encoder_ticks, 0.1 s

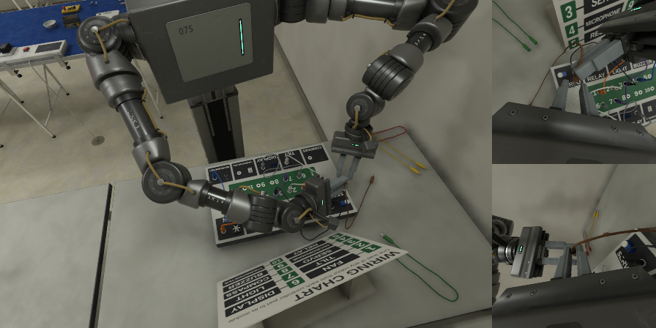R joints 60 -1 -83 59 -25 34 -72, 513 224 186, -20 97 -15, 48 -4 -88, 11. L joints 91 52 -106 126 -56 -22 -60, 486 249 179, 34 -25 -91, -60 -80 0, 22. Torso joints 792. Base. Camera 774 -129 831, -55 15 -82, 36 93 -6
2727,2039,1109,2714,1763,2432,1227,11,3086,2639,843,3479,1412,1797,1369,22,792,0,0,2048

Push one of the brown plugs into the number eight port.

2726,2039,1109,2715,1763,2431,1227,0,3098,2653,846,3488,1403,1816,1366,22,792,0,0,2048
